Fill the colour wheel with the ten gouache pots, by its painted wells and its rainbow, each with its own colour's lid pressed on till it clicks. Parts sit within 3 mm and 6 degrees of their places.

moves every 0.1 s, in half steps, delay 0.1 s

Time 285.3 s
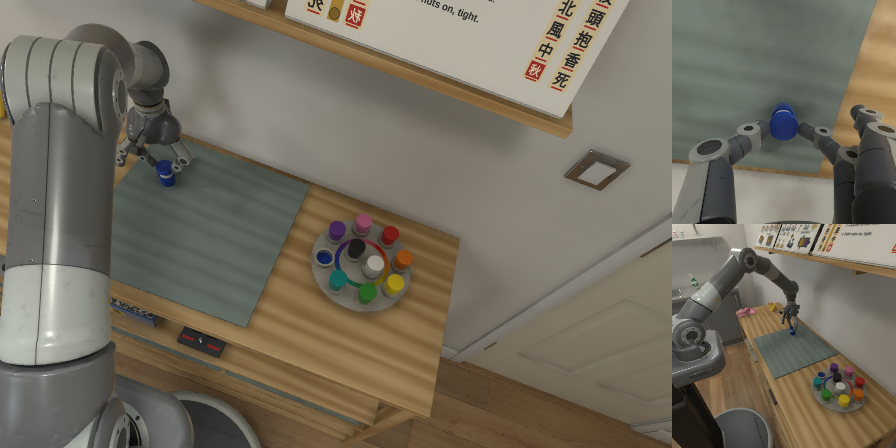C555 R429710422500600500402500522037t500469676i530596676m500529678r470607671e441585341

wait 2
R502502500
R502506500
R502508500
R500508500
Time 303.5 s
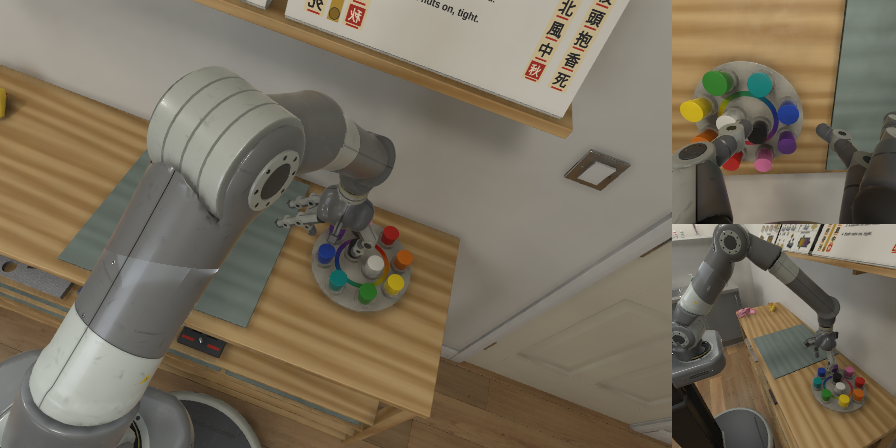C555 R536696371500600500408500539096t500440676i530625657m500560678r470625657e488565310

R526466455t500477500m500522499
R531470447t500487500
R535476444500500500500t500495500m500505500
R535480442t500495499
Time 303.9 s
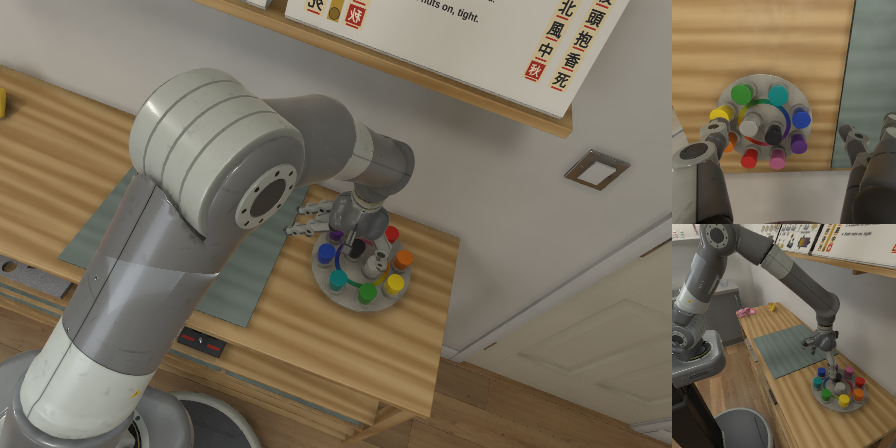C555 R541689361500600500408500539152t500412677i530625657m500589678r470625657e488560303

R533482446t500496499
R526486451
R521488462
R518492472
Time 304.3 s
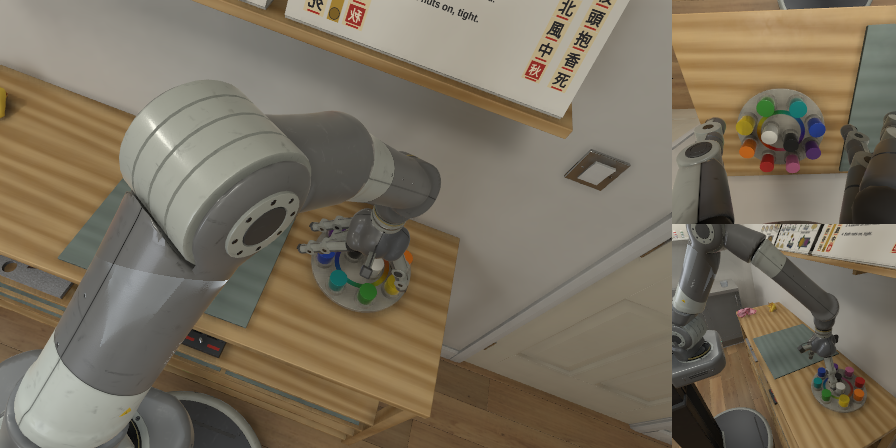C555 R548685349500600501408500538152t500407676i530625657m500591678r470625657e489557296

R513496479
R508496487
R503498494
hold
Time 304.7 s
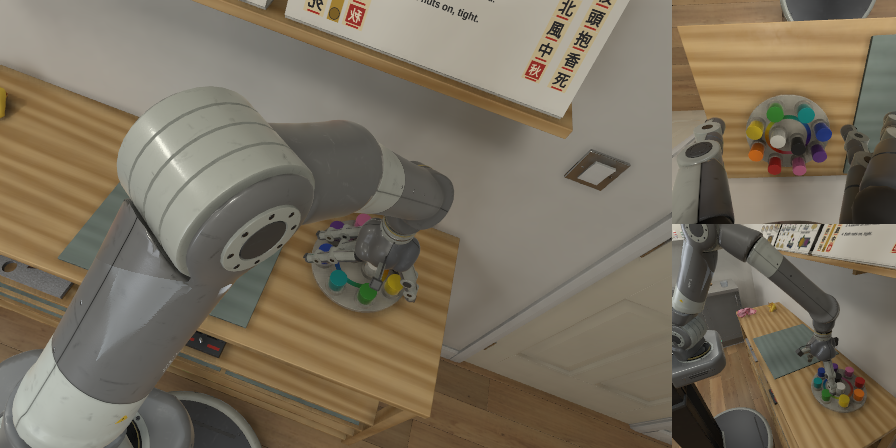C555 R551684344500600500408500539152t500407676i530625657m500591678r470625657e490556294

hold
hold
hold
hold
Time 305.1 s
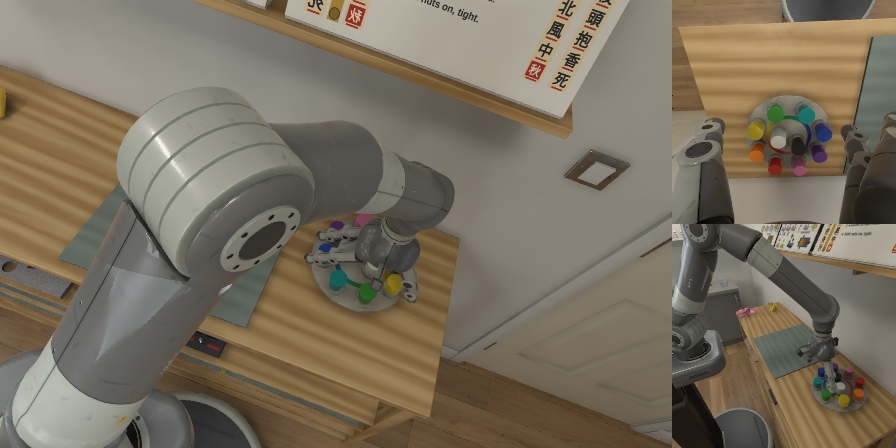C555 R551684344500600500408500539152t500407676i530625657m500591678r470625657e490556294

hold
hold
hold
hold
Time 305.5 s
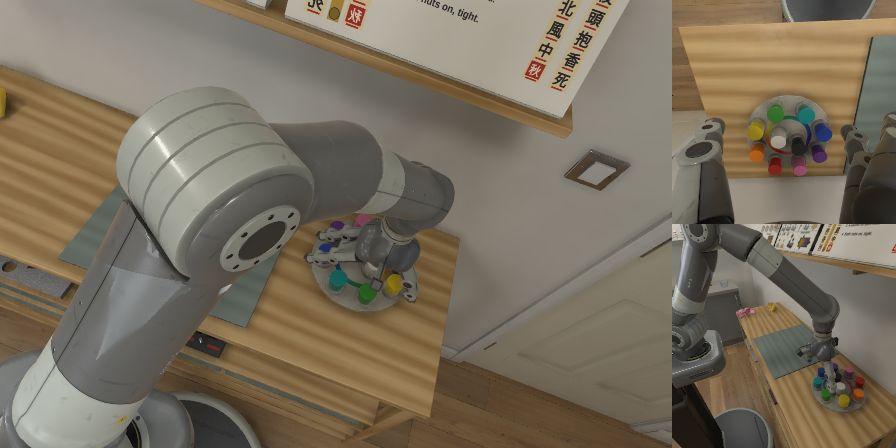C555 R551684344500600500408500539152t500407676i530625657m500591678r470625657e490556294

done
